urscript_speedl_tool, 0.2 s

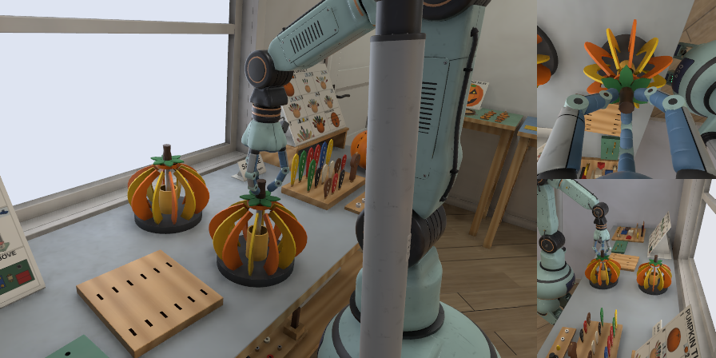R 10 356 785, 0 100 -1, 52 -1 -85, 27, tips 0 -21 147, 18 11 147, -19 11 147. Base. Camera 564, 3 40 92, 100 -8 0

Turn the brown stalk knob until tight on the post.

speedl(in_tool([0.000, 0.000, 0.000, 0.01, -0.01, -0.14]), a=5)
rq_move(207)
set_thumb([0.000, 0.000, 0.000])
set_index([0.000, 0.000, 0.000])
set_middle([0.000, 0.000, 0.000])
set_base([0.000, 0.000, 0.00])
